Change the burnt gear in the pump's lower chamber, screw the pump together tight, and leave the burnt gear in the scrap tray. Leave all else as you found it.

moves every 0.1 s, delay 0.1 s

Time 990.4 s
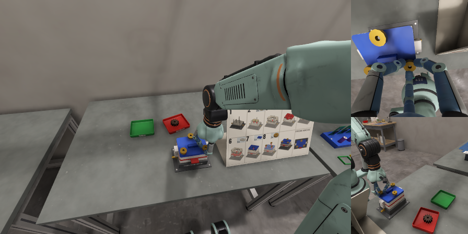C545 R529624334500600500582500443020t500482646i516509646m484508646e546512265

R501500500500511500500
R501499500
hold
Rt500514493i483489490m517492490
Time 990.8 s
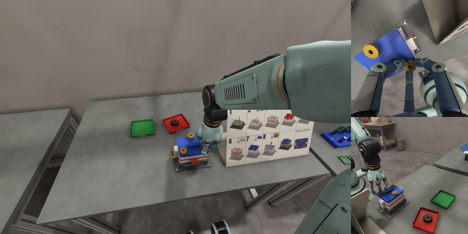C545 R529624334500600500564500423020t500482646i516509646m485509646e546512265

R501500500500498500500t500505498i494496497m506497497
R501499500500496500500t500499500i501500500m499500500
R501497500500491500500t500497500i503501500m498502500
R500495500500484500500t500495500i504502500m496503500
R500493500500468500500t500494500i505503500m496504500
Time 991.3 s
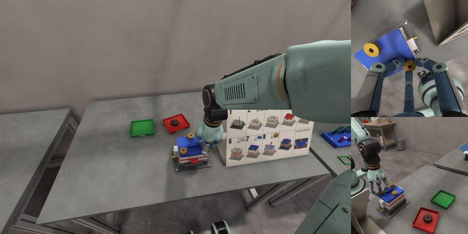C545 R529624334500600500569500427025t500480647i518510647m482509647e546512264

R500492500500451500500t500496500i503502500m496503500
R500494500500443500500m498502500
R500498500500442501500
R500500500500443501500
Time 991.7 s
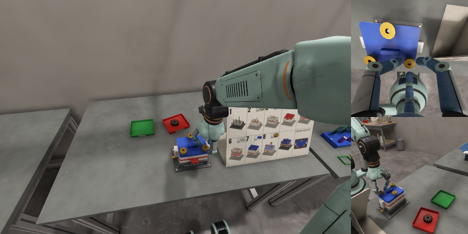C545 R529621334501600500599500484035t500474647i522512647m478513647e546512263

R500500500500443500500
R500500500500442500500
R500500500500442500500
R500500500500443500500
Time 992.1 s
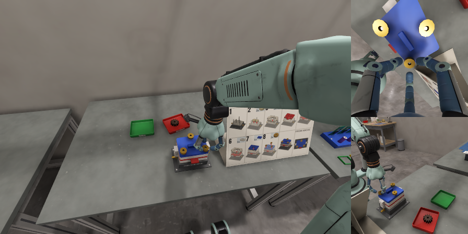C545 R529621334500600501575500566035t500474647i522512647m478513647e546512262

R500500500499443501500
R500500500499442501500
R500500501500443500500
R500500500500443500500
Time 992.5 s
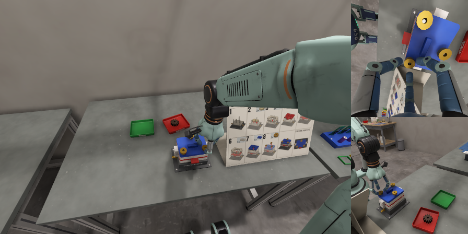C545 R529621334499600500497500600035t500474647i522512647m478513647e546512263

R500500500500442500500
R500500500500443500500
R500500500500442501500
R500500500500443501500
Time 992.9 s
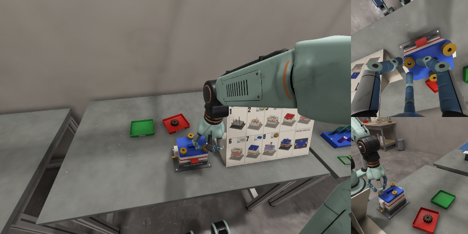C545 R529621334500600500421500561035t500474647i522512647m478513647e546512263

R500500500500442500500
R500500500500442500500
R500501500500442500500
R500503500500443500500
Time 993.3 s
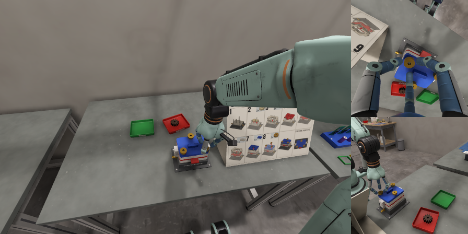C545 R529621334500600500402500478035t500474647i522512647m478513647e546512263

R500505500500444500500
R500507500500452500500
R500508500500465501500
R500505500500481501500
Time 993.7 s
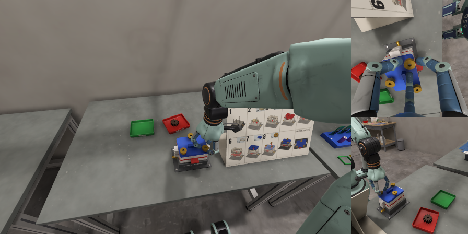C545 R529623334501600500449500414035t500474647i522512647m478513647e546512264

hold
hold
hold
Rt500505500i495498500m504497500
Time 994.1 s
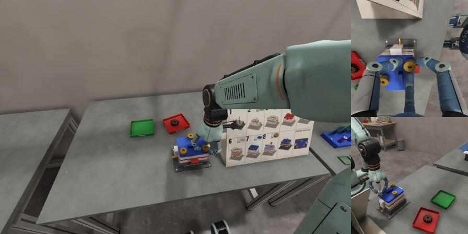C545 R529624334500600500464500407035t500474647i522512647m478513647e545512265

R500500500500501500500
R500500500500502500500t500505500m504497500
R500500500500503500500t500505500i495497500m504497500
R500500500500504500500t500505500i500499500m504498500
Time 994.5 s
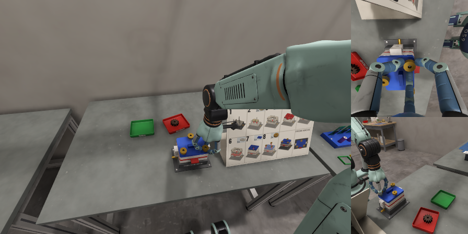C545 R529624334500600500462500407026t500479647i518511647m482510647e545512265

R500500500500507500500t500501500m505498500
R500500500500515499500t500507497i490495495m508495496
R500501499500525499500t500512494i482491491m514491492
R500501499500538500500t500514493i481490490m515489490
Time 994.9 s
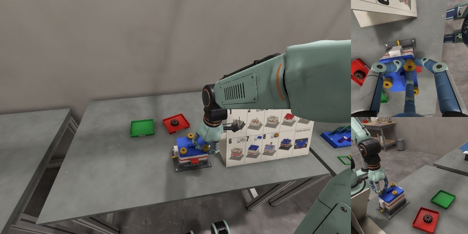C545 R529624334501600500446500416023t500481647i518509647m484510647e546512265

R500500500500549500500i482491491
R500500500500552500500t500515492i481490489m517489489
R500500500500553500500t500513494i483492491m513489492
R500500500500554499500t500514493i482491490m515489491
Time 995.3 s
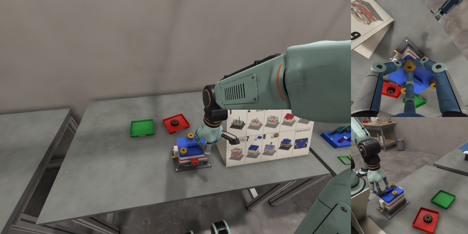C545 R529624334500600500403500474021t500482646i517509646m485510646e546512265

R500500500500553499500t500516492i480490489m517487489
R500500500500553500500t500517491i478489487m519486487
R500500500500554500500t500518490i477488486m520486486
R500500500500553500500
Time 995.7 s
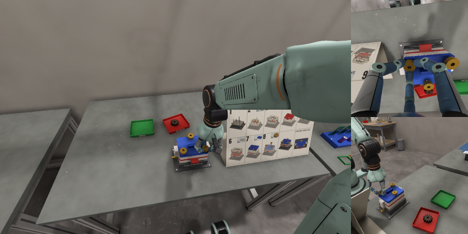C545 R529624334500600500415500553021t500482646i516510646m485509646e545512265

R500500500500553500500t500518491
R500499500500553500500
R500499500500553500500
R500500500500554500500
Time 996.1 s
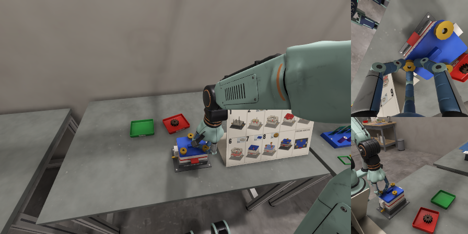C545 R529624334499600500480500598020t500482646i516509646m485510646e545512265

R500500500500555499500i476490487m519484487
R500500500500553499500i475493487
R500500500500554499500
R500500500500555500500i478488487
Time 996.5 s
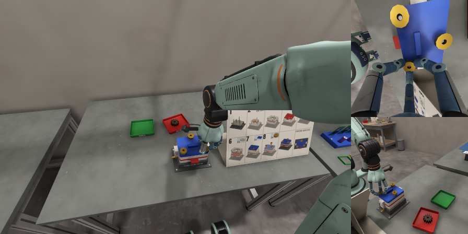C545 R529625334500600501559500581020t500482646i515510646m484509646e546512264

R500500500500553500500
R500500499500554500500
R500500499500554499500
R500500500500554499500
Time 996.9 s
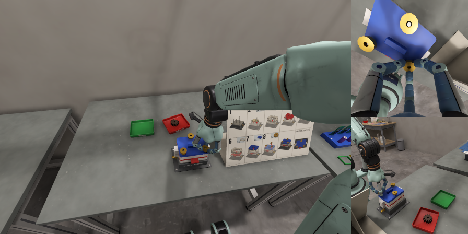C545 R529625334500600501599500512020t500482646i515510646m484509646e546512265

R499500500500554500500
R500500500500554500500
R500500500500551500500i479487487m520485486
R499500500500530500500
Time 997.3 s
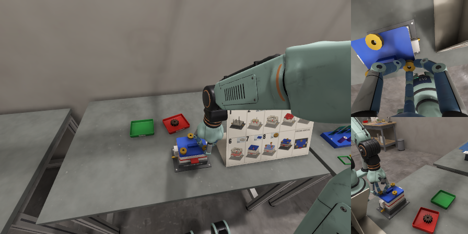C545 R530625334500600500577500436020t500482646i515510646m484509646e545512265

R499500500500511500500
hold
hold
R500499500500498500500t500514493i484490491m516488490
